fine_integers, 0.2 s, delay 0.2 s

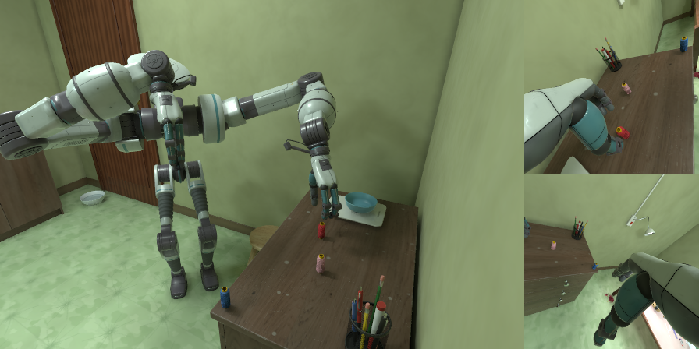R 643 16 327, 0 0 -100, 100 0 0, 119, tips 21 -14 152, 30 130 154, 6 130 155. L 771 441 123, 0 0 -100, -100 0 0, 65, tips 21 -15 153, 30 -101 154, 6 -101 154. Camera 1491 25 610, -87 26 -41, 29 96 -1
64287,1583,32738,22203,22212,9,11900,2125,-1354,15192,2996,12954,15362,572,13023,15453,77120,44118,12253,22211,-22210,3,6509,2145,-1518,15300,2969,-10053,15440,594,-10080,15431

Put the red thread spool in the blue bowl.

64294,1556,32741,22202,22208,7,11900,2125,-1353,15192,2996,12954,15362,572,13023,15453,77276,44393,10842,22220,-22211,3,6523,2162,-1500,15300,2965,-10048,15425,595,-10065,15462
